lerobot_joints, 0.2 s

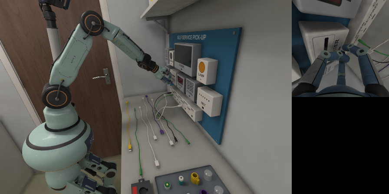R joints -21 25 102 65 -9 141, 630 212 229, 74 16 -66, -67 26 -69, 13, tips 0 16 120, 12 7 146, -8 11 146. Torso joints 255. Base. Camera 319 -678 539, 12 90 -42, 98 -17 -9
{"j1.pos": -20.6, "j2.pos": 24.5, "j3.pos": 102.2, "j4.pos": 65.3, "j5.pos": -9.1, "j6.pos": 141.1, "grip.pos": 9, "thumb_x.pos": 0.0, "thumb_y.pos": 16.4, "thumb_z.pos": 120.2, "index_x.pos": 11.8, "index_y.pos": 7.0, "index_z.pos": 146.4, "middle_x.pos": -7.6, "middle_y.pos": 10.7, "middle_z.pos": 145.8, "t1.pos": 255.0, "forward.pos": 0.0, "left.pos": 0.0, "turn_left.pos": 0.0}

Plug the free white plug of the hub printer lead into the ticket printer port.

{"j1.pos": -21.5, "j2.pos": 22.2, "j3.pos": 106.5, "j4.pos": 57.6, "j5.pos": -10.7, "j6.pos": 149.5, "grip.pos": 9, "thumb_x.pos": 0.0, "thumb_y.pos": 16.4, "thumb_z.pos": 121.2, "index_x.pos": 11.6, "index_y.pos": 7.0, "index_z.pos": 146.5, "middle_x.pos": -8.0, "middle_y.pos": 10.3, "middle_z.pos": 145.5, "t1.pos": 255.0, "forward.pos": -0.1, "left.pos": 0.0, "turn_left.pos": 0.0}
